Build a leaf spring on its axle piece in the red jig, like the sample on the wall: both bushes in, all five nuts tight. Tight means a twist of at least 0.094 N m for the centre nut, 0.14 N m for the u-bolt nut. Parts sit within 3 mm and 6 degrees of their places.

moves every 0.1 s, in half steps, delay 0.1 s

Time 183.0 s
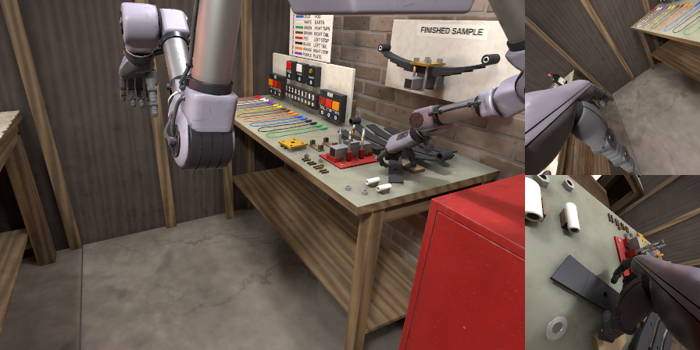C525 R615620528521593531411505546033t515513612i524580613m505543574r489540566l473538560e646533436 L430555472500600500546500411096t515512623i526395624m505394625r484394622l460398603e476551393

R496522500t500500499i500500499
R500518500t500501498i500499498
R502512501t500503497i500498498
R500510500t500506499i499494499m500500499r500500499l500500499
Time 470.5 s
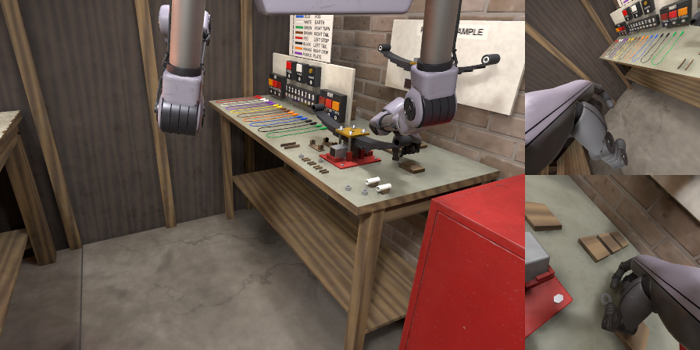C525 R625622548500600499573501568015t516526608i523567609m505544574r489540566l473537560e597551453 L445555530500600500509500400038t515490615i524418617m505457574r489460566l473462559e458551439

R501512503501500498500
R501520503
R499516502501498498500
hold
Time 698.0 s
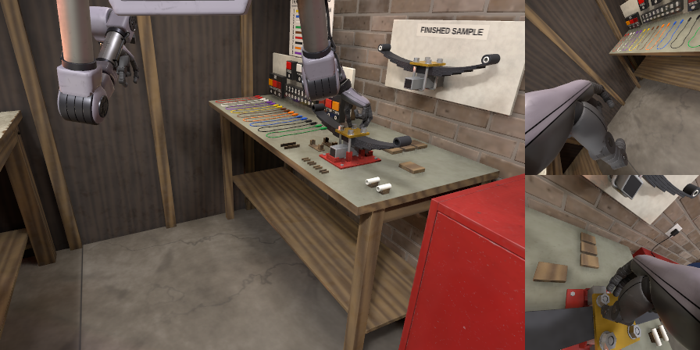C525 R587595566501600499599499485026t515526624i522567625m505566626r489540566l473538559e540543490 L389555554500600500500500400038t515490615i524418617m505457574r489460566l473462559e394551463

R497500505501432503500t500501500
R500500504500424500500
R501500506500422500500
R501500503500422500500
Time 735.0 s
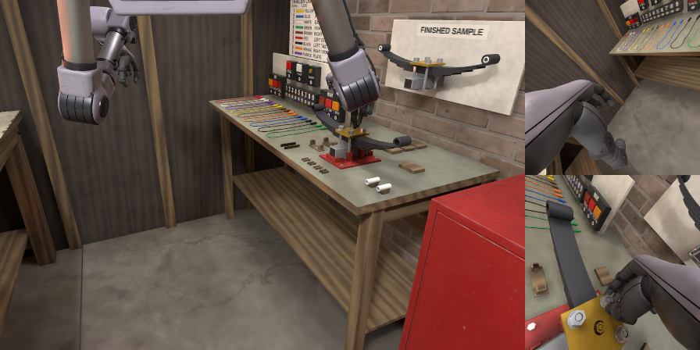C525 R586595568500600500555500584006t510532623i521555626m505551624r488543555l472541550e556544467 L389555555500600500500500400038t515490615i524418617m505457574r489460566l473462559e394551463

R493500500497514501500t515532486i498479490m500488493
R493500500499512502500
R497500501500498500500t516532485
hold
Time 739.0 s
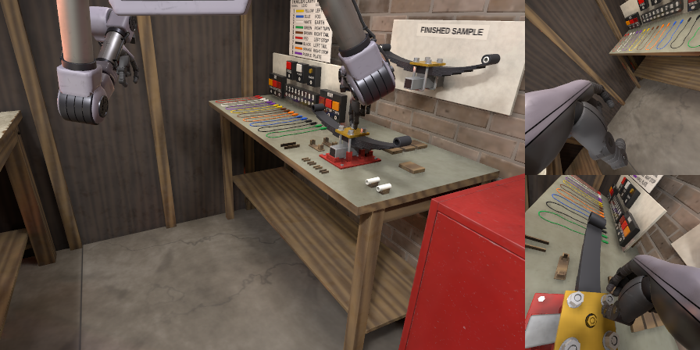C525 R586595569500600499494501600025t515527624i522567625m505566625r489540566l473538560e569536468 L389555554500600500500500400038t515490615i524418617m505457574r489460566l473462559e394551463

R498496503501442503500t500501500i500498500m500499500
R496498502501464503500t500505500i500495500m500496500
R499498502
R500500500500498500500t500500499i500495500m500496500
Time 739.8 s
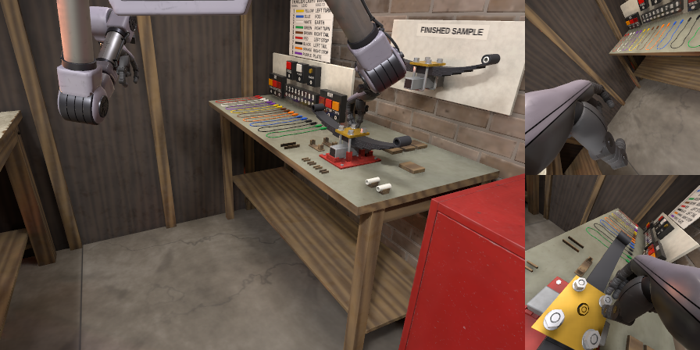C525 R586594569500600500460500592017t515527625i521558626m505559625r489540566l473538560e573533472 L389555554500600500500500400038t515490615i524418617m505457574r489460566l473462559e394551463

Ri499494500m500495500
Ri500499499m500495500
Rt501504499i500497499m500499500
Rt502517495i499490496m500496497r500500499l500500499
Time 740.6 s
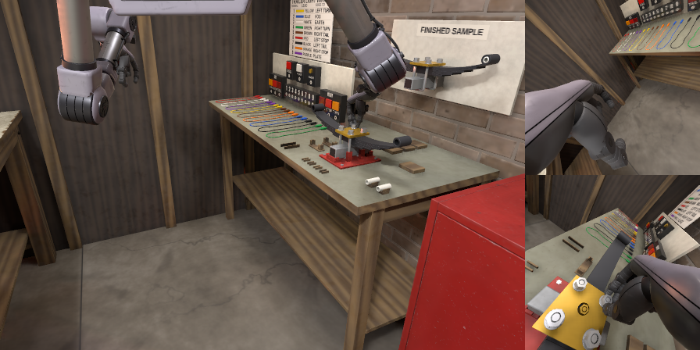C525 R586595569500600500460500592007t514530624i521555626m505549622r489540563l473538557e573533472 L389555554500600500500500400038t515490615i524418617m505457574r489460566l473462559e394551463

R500500500500512500500t504524492l500500498
R500500500500524500500r500500497l500500498
R500500500500532500500r500501497l500500498
R500500500500534500500t505526490m500494497l500501498
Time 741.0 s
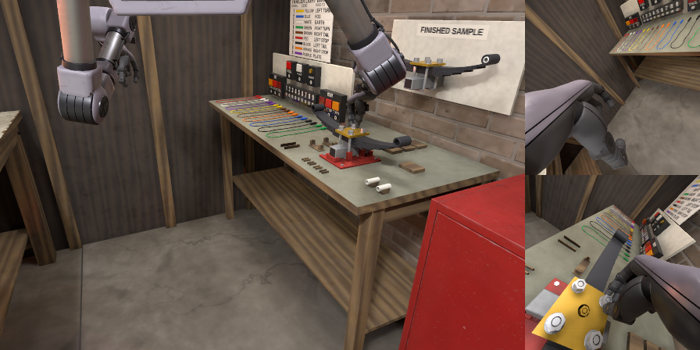C525 R586595569500600500471500596007t513530624i521555626m505550623r489540560l473538555e572534469 L389555554500600500500500400038t515490615i524418617m505457574r489460566l473462559e394551463

R500500500498534499500t506525491i499483493m500494497r500501498l500501498
R500500500498532499500t508525491r500501498l500501498
R500500500500532500500t509528490i499482492m500492495l500501498
R501500498500532500500t510531488i498480491m500490494r500501499
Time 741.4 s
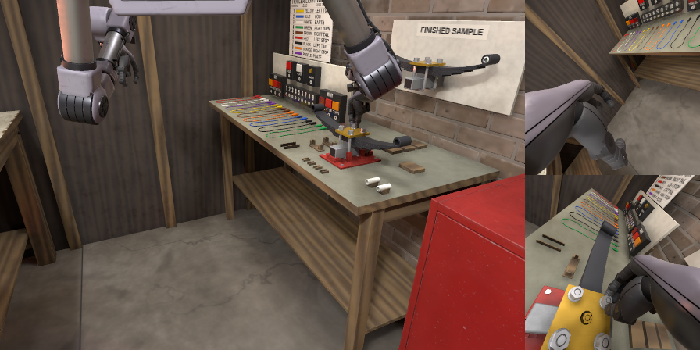C525 R586594569500600499494500600008t510530624i521554626m505551623r488542557l473539552e568537467 L389555555500600500500500400038t515490615i524418617m505457574r489460566l473462559e394551463

R499500497500532500500t511534486i498479490m500488493l500501499
R499500497500532500500t513533486
R499500497500526500500m500487492
R499500497498518499500t516533486i498479490m500486492
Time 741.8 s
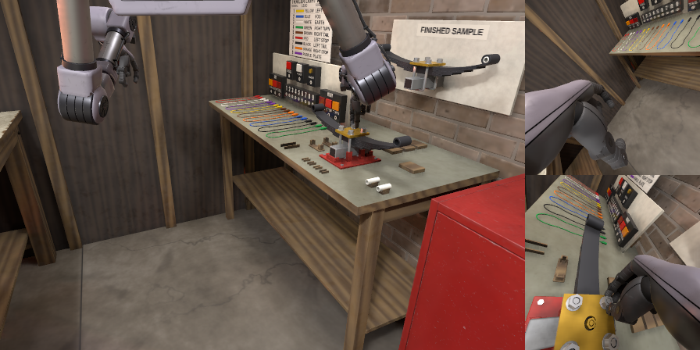C525 R586594569499600500513500599007t508531623i521554626m505552624r488542556l472540551e565539466 L389555555500600500500500400038t515490615i524418617m505457574r489460566l473462559e394551463

R500500500500492500500
Rt514529487i498475488m500496498
hold
hold
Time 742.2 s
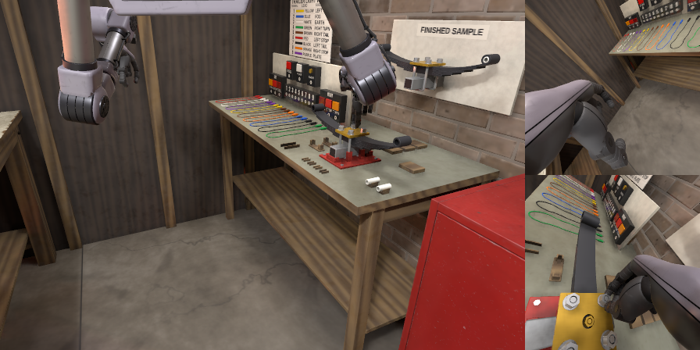C525 R587594568500600500514500599000t513534623i521556626m505543619r488542556l472540551e566539465 L389555554500600500500500400038t515490615i524418617m505457574r489460566l473462559e394551463

R489500503
R497500501500500500500
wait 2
Rt509531486i498472487m500495498
Rt509530487i498475489
Rt504515495i499487495m500498499
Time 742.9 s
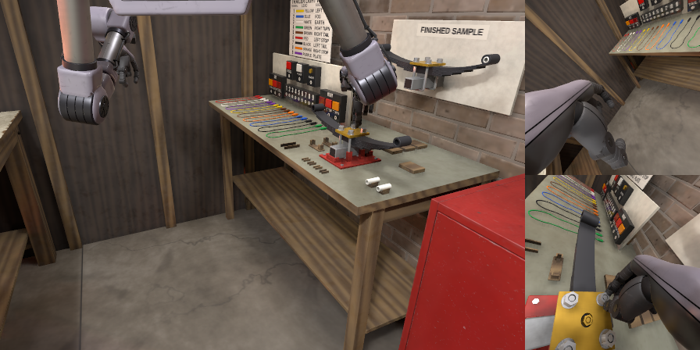C525 R588594568500600500515499599000t515534623i521555627m505542619r488542556l472540551e566539465 L389555554500600500500500400038t515490615i524418617m505457574r489460566l473462559e394551463

Rt500500499i500501500m500501500
Rt500499500m500502500
Ri500501500m500502500
Rt502500500i500501499m500502500
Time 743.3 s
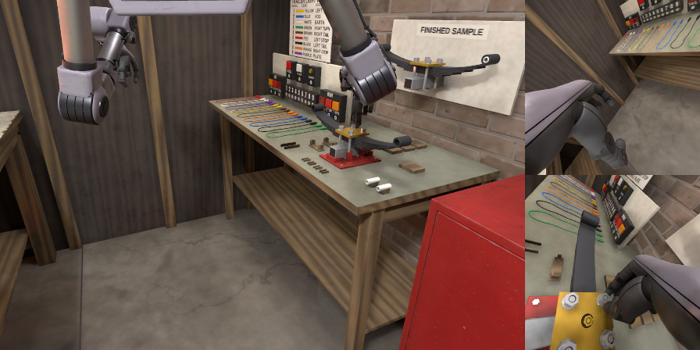C525 R587594568500600501515499599004t513532624i521557627m505542619r488542556l472540551e566539465 L389555554500600500500500400038t515490615i524418617m505457574r489460566l473462559e394551463

Rt502500499i500501499m500503500
Rt503497499i501507499m500507501r500500501l500500501
Rt503493500i501513499m500516504r500499505l500499504
Rt503492501i501509499m500518505
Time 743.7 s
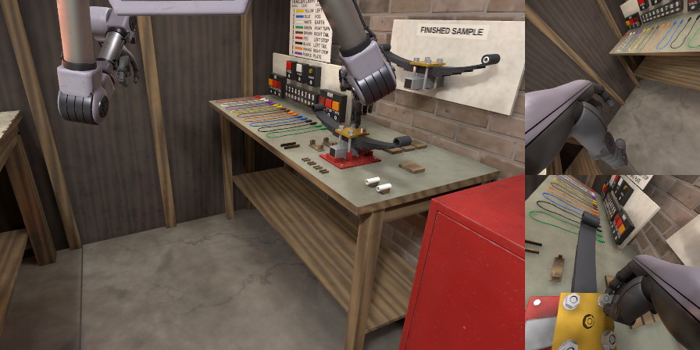C525 R587595568500600500515500599011t514528623i522561626m505548620r488542557l472540552e566539465 L389555554500600500500500400038t515490615i524418617m505457574r489460566l473462559e394551463

Rt502493501i500504499m500514504r500499505l500499505
Rt500499501i500499500m500508503r500499505l500499504
Rt499502500r500499505l500499504
Rt499505500m500502501
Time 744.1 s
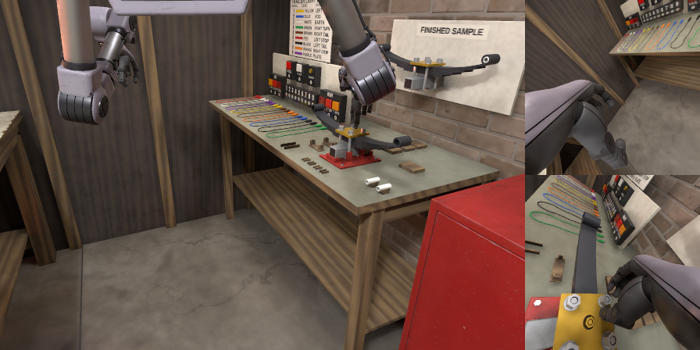C525 R587594569500600501514500599029t516522624i522568625m505565625r489541563l473538557e566539465 L389555554500600500500500400038t515490615i524418617m505457574r489460566l473462559e394551463

Rt499504500i500499500
hold
Rt500502500
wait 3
R502500501499500502500
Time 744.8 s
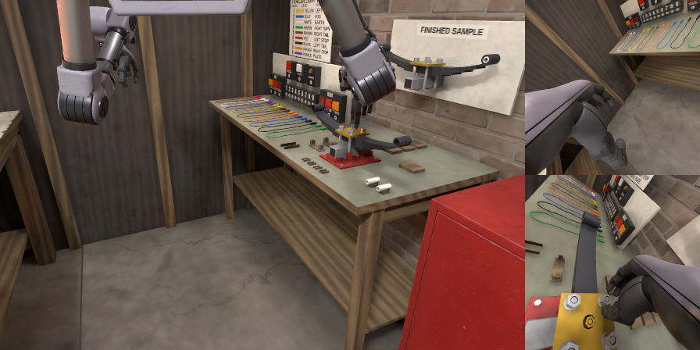C525 R587594569500600500514500599025t515527624i522567625m505566625r489540566l473538559e566539465 L389555554500600500500500400038t515490615i524418617m505457574r489460566l473462559e394551463

hold
hold
hold
R496480500
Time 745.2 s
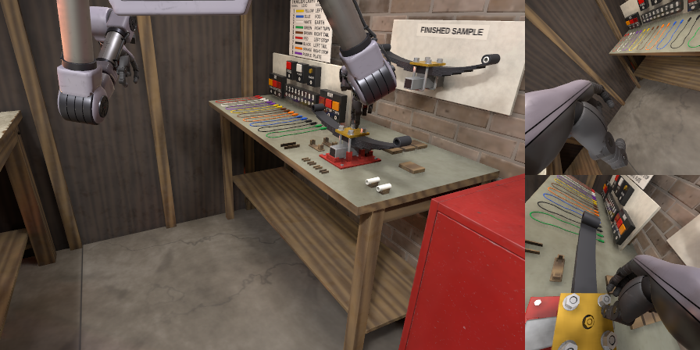C525 R587594569499600500514500599025t515527624i522567625m505566625r489540566l473538559e566539466 L389555554500600500500500400038t515490615i524418617m505457574r489460566l473462559e394551463

R493464500t500502500
R494472501t500501500
hold
R499498502
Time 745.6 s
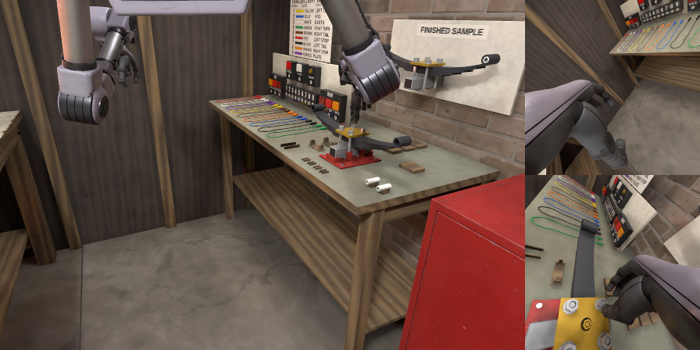C525 R586590569499600500514500599024t515528624i522567625m505566625r489540566l473538559e567538465 L389555554500600500500500400038t515490615i524418617m505457574r489460566l473462559e394551463

hold
Rt500499500
Rt500495501i501506502m500497498
Rt500484502i502518503m500485486
Rt500471501i503529501m500477466
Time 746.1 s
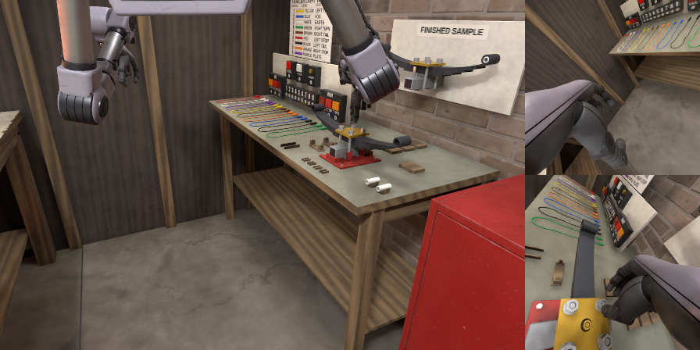C525 R586589569499600500514500599027t515525625i522570627m505564624r489540566l473538559e568538465 L389555554500600500500500400038t515490615i524418617m505457574r489460566l473462559e394551463

Rt500469499i503531498m500482456
Rt500474496i502521496m500493465
Rt500486497m500500483
Rm500501494
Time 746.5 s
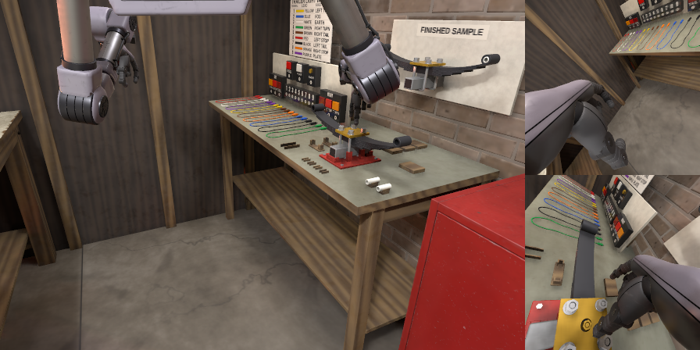C525 R586589569499600500514500599063t515494625i526601625m505543581r489540566l473538559e568538465 L389555554500600500500500400038t515490615i524418617m505457574r489460566l473462559e394551463

Ri500501500m500500498
hold
Rt500501500i499496501
R500498500500494500500t500504501
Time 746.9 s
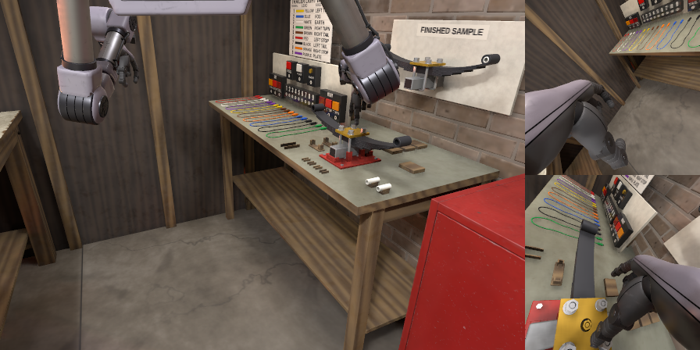C525 R586589569499600500514500599071t515488623i526604625m505544575r489540566l473538559e568538465 L389555554500600500500500400038t515490615i524418617m505457574r489460566l473462559e394551463

R500498500500488500500t500509502i499488502m500500499r500500499
R500496500501484498500t500505501i500498500r500499500
R499496502502484501500t500506500i500496500
R499498502502484501500t500504500i500497500r500500501
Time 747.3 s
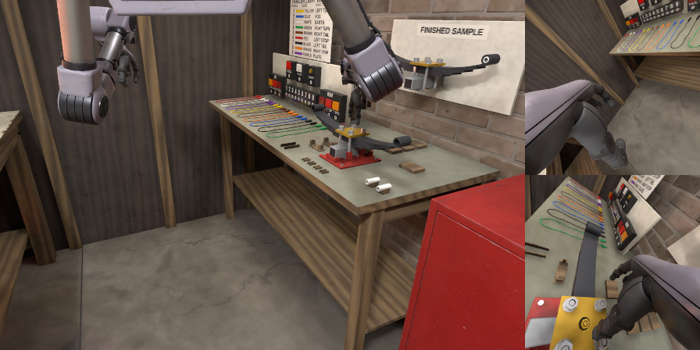C525 R586589569499600500504500600060t515495625i525597626m505544574r489540566l473538559e570536465 L389555554500600500500500400038t515490615i524418617m505457574r489460566l473462559e394551463

R499498502500486500500t500505500i500494500
R500498500500486500500t500505500i499492498
R500498500500486500500t500506499i499491493
R500498500500484500500t500508493i500492490
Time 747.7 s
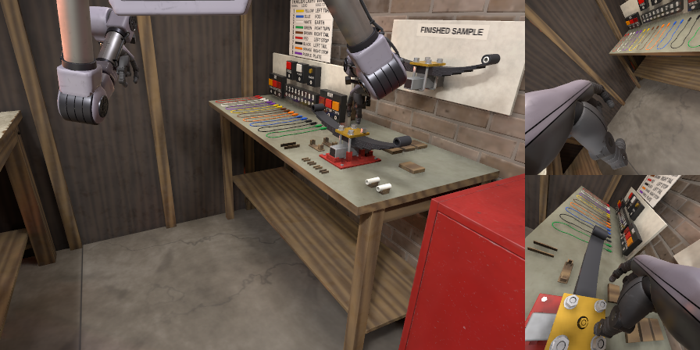C525 R586588569499600501494499600048t515502624i524587624m505544574r489540566l473538559e572535466 L389555554500600500500500400038t515490615i524418617m505457574r489460566l473462559e394551463

R498498499500484500500t500510489
R500498500500484500500t500510485i500496493
R500496500500484500500t500510489i500495493
R499496502500486500500t500510494i499492494
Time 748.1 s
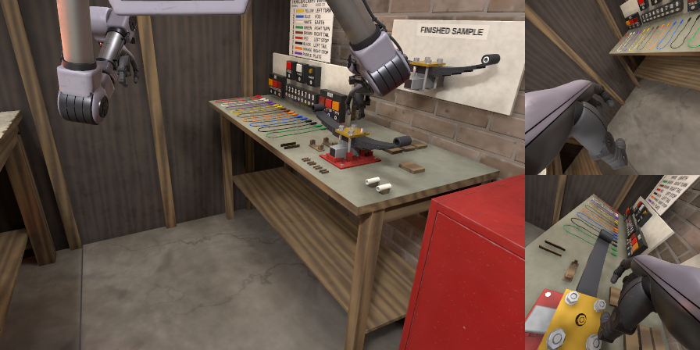C525 R586588569500600501484499599034t515514612i524580614m505544574r489540566l473538559e573534466 L389555554500600500500500400038t515490615i524418617m505457574r489460566l473462559e394551463

R498498499500486500500t500504498i500495497
R497502501500484500500t500505500i499494499
R499506502500486500500t500504500i500495500
R499516502500490500500i500495500
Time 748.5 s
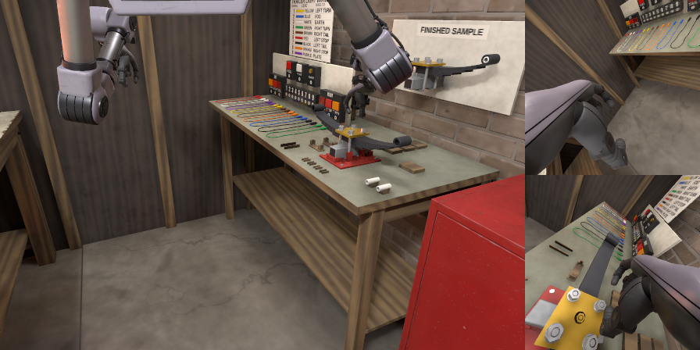C525 R585588569500600501472499596021t515522608i523572609m505544574r489540566l473538559e574532468 L389555554500600500500500400038t515490615i524418617m505457574r489460566l473462559e394551463

R498524499i500495500
R498520499t500501500i500495500
R500510500t500501500
Rt500502500
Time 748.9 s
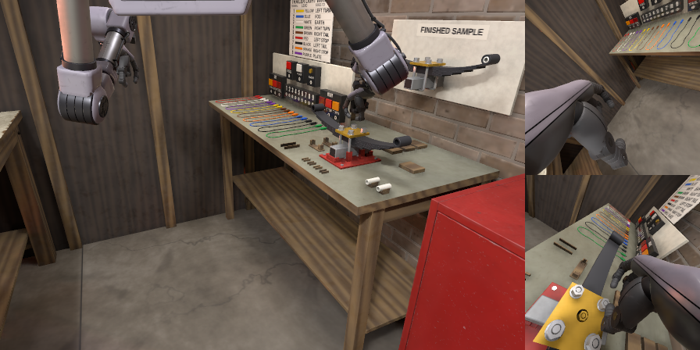C525 R585592569500600501470499595016t516524608i523566609m505544574r489540566l473538559e573533469 L389555554500600500500500400038t515490615i524418617m505457574r489460566l473462559e394551463

R501502498t500503500
Rt500501499i500497499r500500499
R500502500t500505498i499493497m500500498r500500497l500500498
Rt500501500i500500501m500500501r500499500l500499500
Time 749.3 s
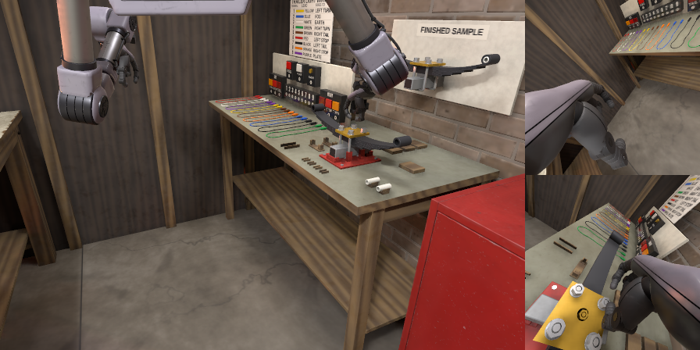C525 R585592569500600501470499595011t516527608i522563608m505544573r489540565l473538559e573533469 L389555554500600500500500400038t515490615i524418617m505457574r489460566l473462559e394551463

Ri500503501m500500501r500500501l500500501
hold
hold
R503506499498480499500
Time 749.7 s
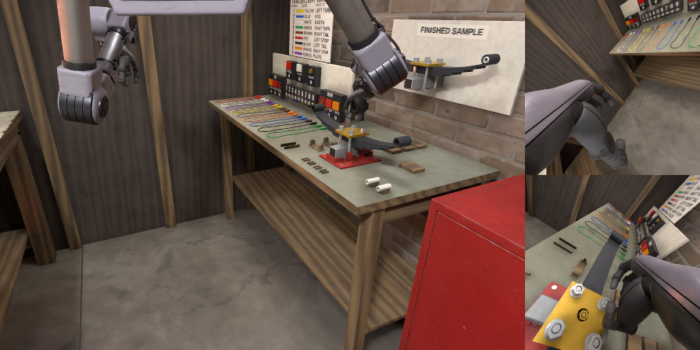C525 R585592569500600501470499595012t516528608i523565609m505544574r489540566l473538560e573534469 L389555554500600500500500400038t515490615i524418617m505457574r489460566l473462559e394551463

R507512497498466499500
R506518499500472500500
R502524497500486500500t500502500i500498500
R498518496t500505500i500495500
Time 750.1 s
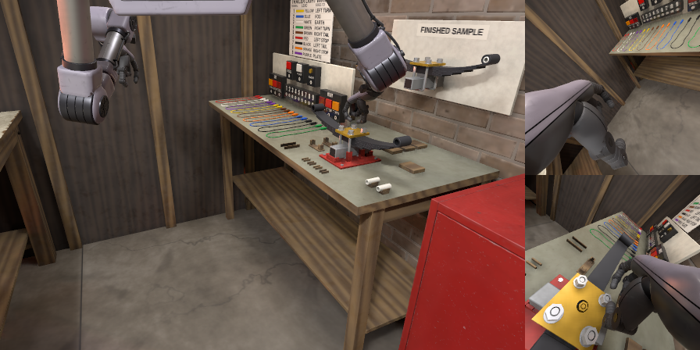C525 R586596569500600500453500588012t516528608i523565609m505544574r489540566l473538560e573532474 L389555554500600500500500400038t515490615i524418617m505457574r489460566l473462559e394551463

Rt500505500
Ri500495500
Rt500497500i500495500
Ri500495500
